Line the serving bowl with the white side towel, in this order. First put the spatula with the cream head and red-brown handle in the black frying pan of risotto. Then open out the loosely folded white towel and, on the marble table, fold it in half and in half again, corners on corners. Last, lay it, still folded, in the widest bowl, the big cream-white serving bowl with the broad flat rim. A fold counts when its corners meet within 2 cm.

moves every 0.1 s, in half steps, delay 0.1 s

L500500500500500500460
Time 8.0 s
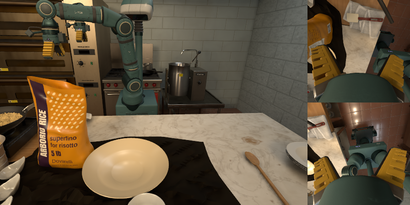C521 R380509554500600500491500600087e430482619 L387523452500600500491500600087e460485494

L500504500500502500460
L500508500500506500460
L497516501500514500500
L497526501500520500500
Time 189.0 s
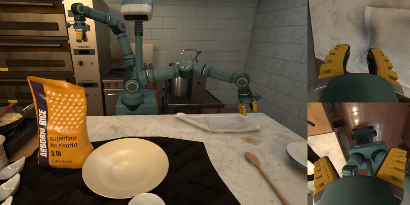C521 R380509554500600500491500600087e430483619 L643595484532595493407529478038e553544526

L455468504499474514500
L450482506499470519500
L447486505499468519500
L447490505499470519500
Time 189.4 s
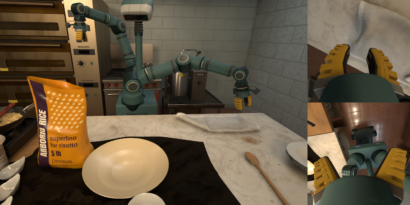C521 R380509554500600500491500600087e430483619 L631591485521598498411518457038e550535529

L443490503499470519500
L445490504499470519500
L444490506498468521500
L446492507499468519500
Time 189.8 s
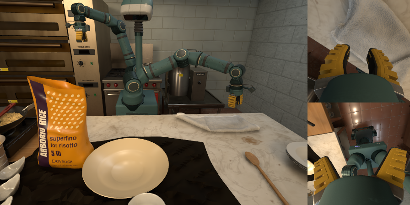C521 R380509554500600500491500600087e430483619 L621589486509600500421507439038e547528532

L448494506499468514500
L449498504498466510500
L449502504500466506500
L451504504499464504500
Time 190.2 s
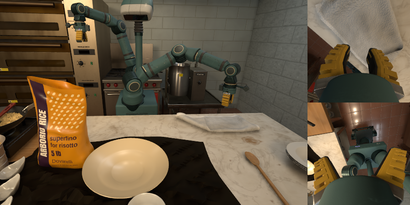C521 R380509554500600500491500600087e430483619 L609588487501600500439501421038e542521536

L453506505499464502500
L450508506499464502500
L450508506500464500500
L450508506500464500500
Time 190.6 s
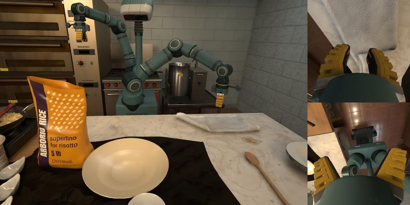C521 R380509554500600500491500600087e430483619 L597590488501600500466500406038e536513538

L450508506499464502500
L453506505499464502500
L453506505500466500500
L453506505500468500500
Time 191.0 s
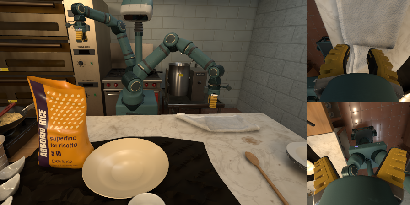C521 R380509554500600500491500600087e430483619 L588592489501600500489500401038e529505537

L457506505499470502500
L469504503499476502500
L482502502500486500500
L491502501500494500500
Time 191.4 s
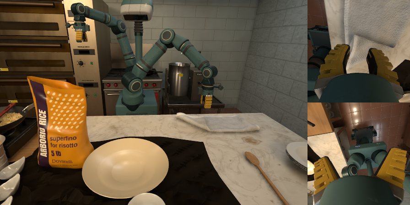C521 R380509554500600500491500600087e430483619 L580593490501600500508500400038e524500535

hold
hold
L500500500500502500503
L500502500500508500500
L500504500500514500500
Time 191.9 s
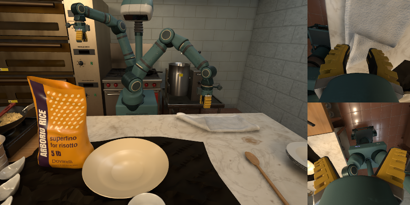C521 R380509554500600500491500600087e430483619 L580593490501600500506500400038e524500536

L500506500500524500500
L498506499500532500500e512514518
L498508499500534500500
L498508499500534500500
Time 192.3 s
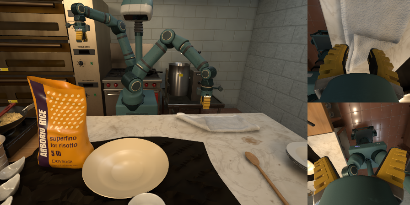C521 R380509554500600500491500600087e430483619 L580594490501600499488500401042e526503539

L500508500502534501500
L498508499500534500500
L498510499500536500500
L499508502500534500500
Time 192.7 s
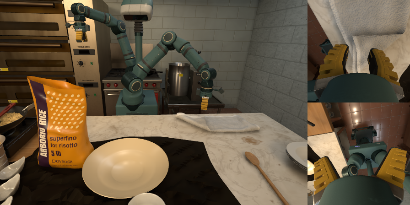C521 R380509554500600500491500600087e430483619 L579596489500600500462500408042e528505542

L500508500500534500500
L498508499500534500500
L498510499500534500500
L497510501500536500500
